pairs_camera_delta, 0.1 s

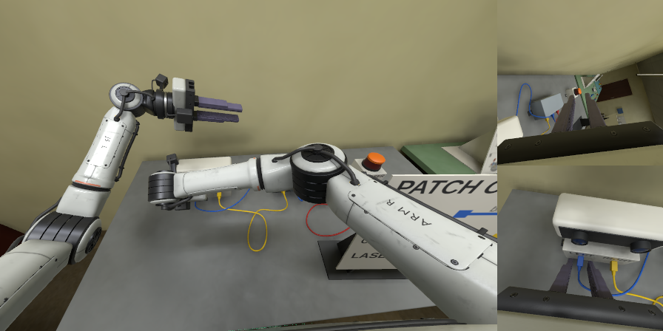R -191 114 597, -6 26 96, 100 -5 8, 36. L -37 -152 482, 92 -1 38, 31 -56 -77, 26. Base. Head -4 46. Camera 557, 0 -70 -72

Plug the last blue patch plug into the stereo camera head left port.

R: position x=+1 y=-14 z=-29 | L: position x=+0 y=+0 z=+0 | base forward=+0 left=+0 turn_left=+0.0 | head pan=+0.1 tilt=-0.1
